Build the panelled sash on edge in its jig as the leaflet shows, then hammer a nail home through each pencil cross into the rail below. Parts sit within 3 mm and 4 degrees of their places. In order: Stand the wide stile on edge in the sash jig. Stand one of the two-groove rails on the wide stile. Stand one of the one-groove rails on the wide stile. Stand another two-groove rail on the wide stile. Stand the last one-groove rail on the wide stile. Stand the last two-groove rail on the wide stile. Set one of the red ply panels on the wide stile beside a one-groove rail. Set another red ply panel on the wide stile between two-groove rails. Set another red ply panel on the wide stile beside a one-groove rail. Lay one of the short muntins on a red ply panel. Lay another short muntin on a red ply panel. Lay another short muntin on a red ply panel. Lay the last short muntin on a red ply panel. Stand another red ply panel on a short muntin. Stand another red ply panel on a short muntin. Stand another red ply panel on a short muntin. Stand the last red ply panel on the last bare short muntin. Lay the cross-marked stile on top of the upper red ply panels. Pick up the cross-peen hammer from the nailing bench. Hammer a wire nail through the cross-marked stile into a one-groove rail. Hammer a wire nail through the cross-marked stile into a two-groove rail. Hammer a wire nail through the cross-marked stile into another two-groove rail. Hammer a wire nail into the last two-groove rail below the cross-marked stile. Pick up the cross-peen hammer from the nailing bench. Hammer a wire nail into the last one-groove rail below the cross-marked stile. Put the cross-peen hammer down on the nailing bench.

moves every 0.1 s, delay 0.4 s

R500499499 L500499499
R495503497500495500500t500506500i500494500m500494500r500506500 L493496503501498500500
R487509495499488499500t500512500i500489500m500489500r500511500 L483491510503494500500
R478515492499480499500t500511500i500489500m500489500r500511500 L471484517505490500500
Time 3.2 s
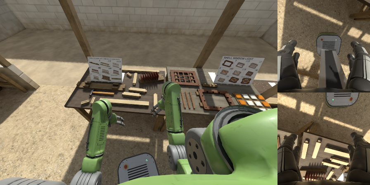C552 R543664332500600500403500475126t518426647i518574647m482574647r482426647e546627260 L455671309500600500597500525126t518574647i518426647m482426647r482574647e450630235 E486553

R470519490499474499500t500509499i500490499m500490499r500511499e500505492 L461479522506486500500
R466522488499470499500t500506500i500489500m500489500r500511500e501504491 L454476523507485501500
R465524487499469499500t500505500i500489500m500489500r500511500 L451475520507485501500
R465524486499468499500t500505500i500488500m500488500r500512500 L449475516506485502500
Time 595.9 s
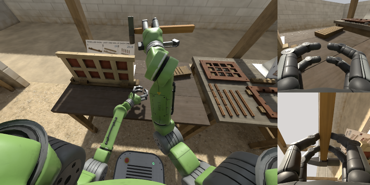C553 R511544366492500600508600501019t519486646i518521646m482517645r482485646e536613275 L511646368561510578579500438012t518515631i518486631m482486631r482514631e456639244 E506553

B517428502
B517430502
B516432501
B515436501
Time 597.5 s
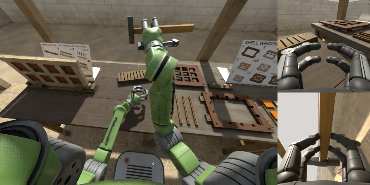C553 R510544366492500600508600501019t519486646i518521646m482517645r482485646e530613275 L510646367561511579579501439012t518515631i518486631m482486631r482514631e451639244 E506553

hold
hold
hold
Ri499454470 L502498512
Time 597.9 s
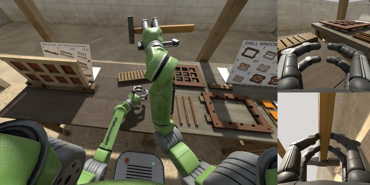C553 R511544366492500600508600501019t519486646i518521646m482517645r482485646e532613275 L511646368561510578579500439012t518515631i518486631m482486631r482514631e452639244 E506553

L504497527
L507495542
L508495550
L508493555
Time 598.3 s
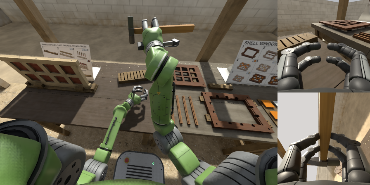C553 R511544366492500600508600501019t519486646i518521646m482517645r482485646e532613275 L511646368561511578579500439012t518515631i518486631m482486631r482514631e452639245 E506553

L508493555
L508494556
L508494556
L508495554
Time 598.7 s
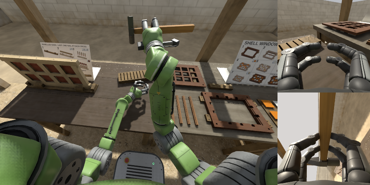C553 R511544366492500600508600501019t519486646i518521646m482517645r482485646e532613275 L513644386561510578579500438012t518515631i518486631m482486631r482514631e457638265 E506553

L507498548
L505505534
L503511518
L501510505
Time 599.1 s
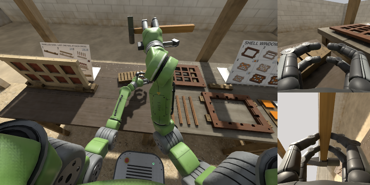C553 R511544366492500600508600501019t519486646i518521646m482517645r482485646e532613274 L517642409562510578579500438012t518515631i518486631m482486631r482514631e462632287 E506553

L500503500500499500500
hold
hold
hold
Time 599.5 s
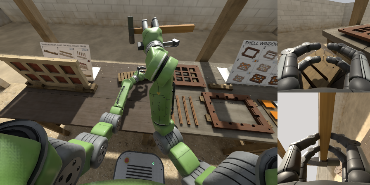C553 R511544366492500600508600501019t519486646i518521646m482517645r482485646e531613274 L518645422561510578579500438012t518515631i518486631m482486631r482514631e464628297 E506553

Rt500528484m499457470r499542472
L503501501500500501500
L507505504501500502500
Ri499453469r499542472 L509507506502500503500
L507507505
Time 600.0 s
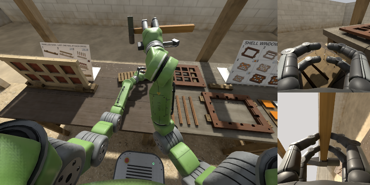C553 R511544366492500600508600501019t519486646i518521646m482517645r482485646e532613274 L518645422561510579579500439012t518515631i518486631m482486631r482514631e464628298 E506553

L505505505
L505503505
L504501504
hold
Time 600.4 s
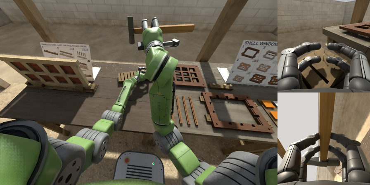C553 R511544366492500600508600501019t519486646i518521646m482517645r482485646e531613274 L521648424561511579579504439012t518515631i518486631m482486631r482514631e466627301 E506553

hold
hold
hold
hold
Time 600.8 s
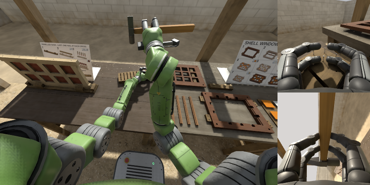C553 R511544366492500600508600501019t519486646i518521646m482517645r482485646e531613274 L523650426561511579579504439012t518515631i518486631m482486631r482514631e467625303 E506553

L500498498
hold
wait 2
Lt500494500i500505500m500505500r500495500
hold
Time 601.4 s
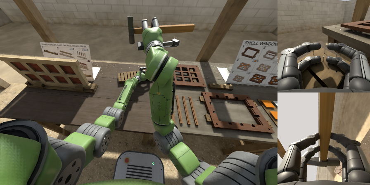C553 R511544366492500600508600501019t519486646i518521646m482517645r482485646e532613274 L523649426560511579579504439012t518515631i518486631m482486631r482514631e467625303 E506553

Lt500495500i500505500m500505500r500495500
Lt500496500i500505500m500505500r500495500
Lt500496500i500505500m500505500r500495500
Lt500496500i500504500
Lt500500498i500503498m500503498r500497498
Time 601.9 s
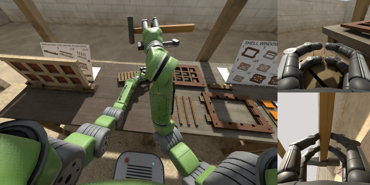C553 R511544366492500600508600501019t519486646i518521646m482517645r482485646e532613274 L523649426560511579579504439002t518509631i518490631m482491631r482510631e467625303 E506553

Lt500499497i500504496m500505496r500496496
hold
Li500504497
Li500503498
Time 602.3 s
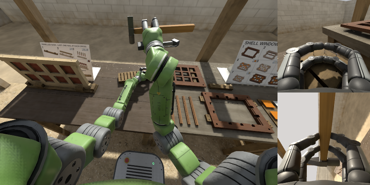C553 R511544366492500600508600501019t519486646i518521646m482517645r482485646e532613274 L523649426560511579579504439000t518506631i518493632m482493632r482507631e467625303 E506553

hold
hold
L501498498
L500497497
L500494498
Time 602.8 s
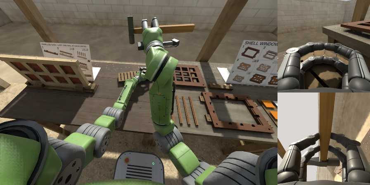C553 R511544366492500600508600501019t519486646i518521646m482517645r482485646e532613274 L522649426560511579579504439000t518507630i518494629m482494630r482505629e467625303 E506553

L500492498
L500489499
L500488499
L500484500
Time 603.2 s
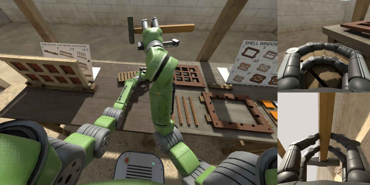C553 R511544366492500600508600501019t519486646i518521646m482517645r482485646e532613274 L522649426560511579579504439000t518507630i518494629m482494630r482505629e467625303 E506553

L501485499
L501488499
hold
L500499498
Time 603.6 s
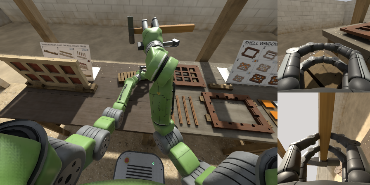C553 R511544366492500600508600501019t519486646i518521646m482517645r482485646e532613274 L522644426560511579579504439000t518507630i518494629m482495630r482505629e466625302 E506553

hold
Lt500498502i500502500
Li500497502m500502499r500498499
Rt500528485i499453469m499456469r499542472 Lt500506504
Lt500506504i500497502
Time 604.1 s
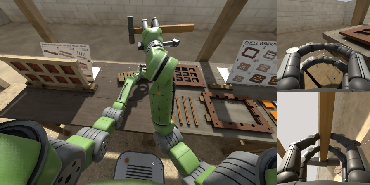C553 R511544366492500600508600501019t519486646i518521646m482517645r482485646e532613274 L523642426560511579579504439000t518507631i518494630m482495630r482505629e467624302 E506553

Lt500506504i500497502
Lt500506504i500497502
Lt500506503i500497501m500501499r500499499
Lt500506503i500497501
Lt500506503i500497502
Lt500506502i500497501
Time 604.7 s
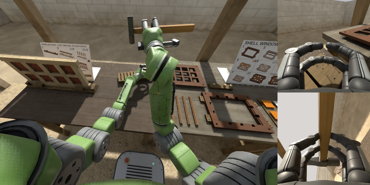C553 R511544366492500600508600501019t519486646i518521646m482517645r482485646e531613274 L523642426560511579579504439006t518513636i518490633m482495630r482505629e466624302 E506553

hold
hold
hold
R501492497 L497487493500501499500
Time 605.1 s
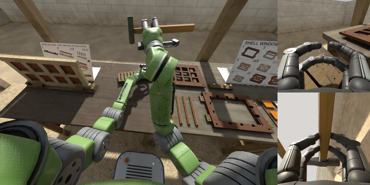C553 R511544366492500600508600501019t519486646i518521646m482517645r482485646e532613274 L523642426560511579579504439018t518521640i518487635m482494629r482506629e466624302 E506553

R501485496 L494474486501502497500
R501483495 L489463475501503494500
R500486496500501500500 L486460465501505492500
R500491497 L484458460502506492500
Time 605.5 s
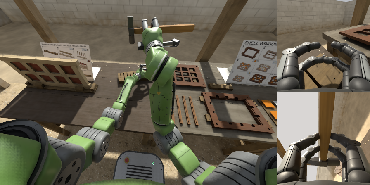C553 R511543366492500600508600501019t519486646i518521646m482517645r482485646e531613274 L522640425561511579579503438022t518524640i518485635m482494629r482506629e466624301 E506553

L483458459502507492500
L483458459502508492500
L483458459502508493500
L483458459502508494500
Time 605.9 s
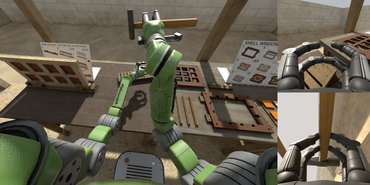C553 R511538365493500600509600501019t519486646i518521646m482517645r482485646e530609276 L518627415565505576576498435022t518524640i518485635m482494629r482506629e463627293 E506553

L483458458502508495500
L483457459501509496500
L482456460501509497500
R501498499500500501500 L481455461502509499500
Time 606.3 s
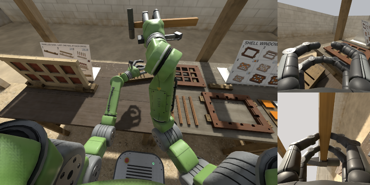C553 R511538365493500600509600501019t519486646i518521646m482517645r482485646e530609277 L511610398572497569569492428022t518524640i518485635m482494629r482506629e458630281 E506553

L481455463502509501500
L481455466501509503500
R501499498 L482457471501509505500
L485464478500507506500
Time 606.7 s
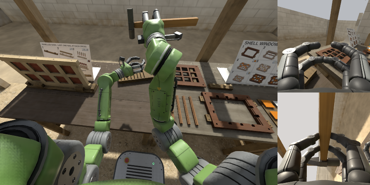C553 R511538365493500600509600501019t519486646i518521646m482517645r482485646e530609277 L503590380580492560559491420022t518524640i518485635m482494629r482506629e453629273 E506553

L489472485500505506500
L494484491500503504500
hold
hold
